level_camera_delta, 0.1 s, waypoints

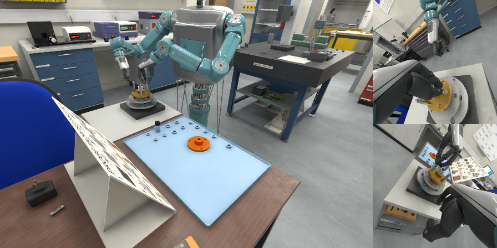R -354 400 1126, 1 100 0, 39 0 -92, 30, tips 16 16 107, 16 78 108, 6 44 74. L -206 357 996, -4 100 2, 98 4 -18, 0, tips 16 -39 124, 24 -51 126, 6 -57 125. Base. Camera 514, 2 53 85, 100 -3 0

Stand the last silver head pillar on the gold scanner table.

R500500500500500500501t500500500i500500500m500500500 L501504500500500498499t501487495i499504499m500508496 B500500500
